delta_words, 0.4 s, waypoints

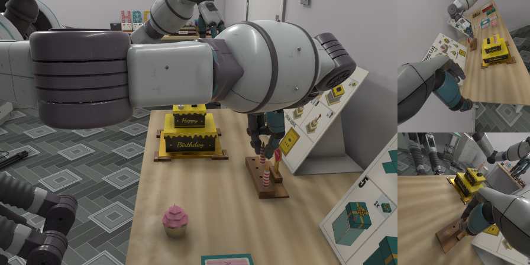R 153 365 732, 0 100 0, -59 0 81, 0, tips 21 45 153, 24 71 154, 9 56 80. L 43 235 1272, 0 100 0, -51 0 86, 68, tips 22 -14 153, 30 -102 155, 6 -102 154. Base. Camera 1239, 0 40 92, 100 0 0

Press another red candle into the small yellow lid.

R left 12 up 42 away 13 cw 6t503514496i502486495m500500500 L right 0 open 1t500500500i500500500m500500500 B500500500
